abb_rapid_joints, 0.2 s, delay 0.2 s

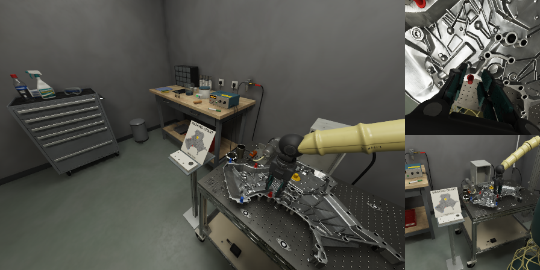R joints 147 48 26 129 110 58 -84, 564 -278 101, 0 0 -100, -66 -76 0, 33. Torso joints 505. Base. Camera 140 7 616, 85 8 -52, 9 -100 0
MoveAbsJ [146.5,48.0,25.8,128.9,110.1,58.0,-84.3], vmax, fine, tool0;
g_MoveTo 32.6;
Set_torso [505.0];
Set_base [0.0,0.0,0.0];

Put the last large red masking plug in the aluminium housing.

MoveAbsJ [152.6,48.6,27.9,127.4,117.0,64.3,-88.1], vmax, fine, tool0;
Set_base [0.2,0.0,0.0];
